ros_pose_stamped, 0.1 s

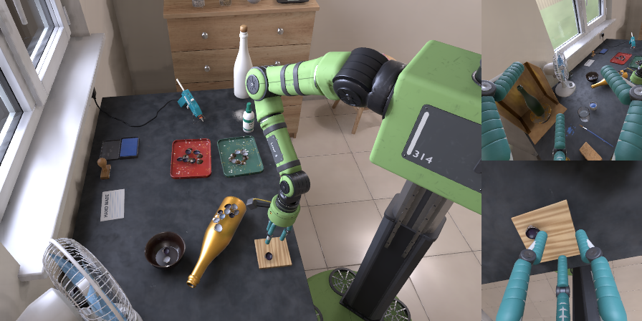R 173 -315 815, 16 -11 -98, -51 -86 1, 44. L 540 95 1376, 4 -99 -13, -98 -7 19, 102. Camera 739 -8 1803, -55 -42 -72, -61 79 0
right_pose: {position: {x: 0.1735, y: -0.3151, z: 0.8152}, orientation: {x: 0.960, y: -0.262, z: 0.094, w: 0.032}}
right_gripper: {position: 0.0441}
left_pose: {position: {x: 0.5404, y: 0.0951, z: 1.3757}, orientation: {x: 0.590, y: -0.464, z: 0.431, w: 0.501}}
left_gripper: {position: 0.1020}

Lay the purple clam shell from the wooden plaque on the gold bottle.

right_pose: {position: {x: 0.2026, y: -0.3022, z: 0.8152}, orientation: {x: 0.960, y: -0.262, z: 0.094, w: 0.032}}
left_pose: {position: {x: 0.5404, y: 0.0950, z: 1.3757}, orientation: {x: 0.590, y: -0.464, z: 0.431, w: 0.502}}
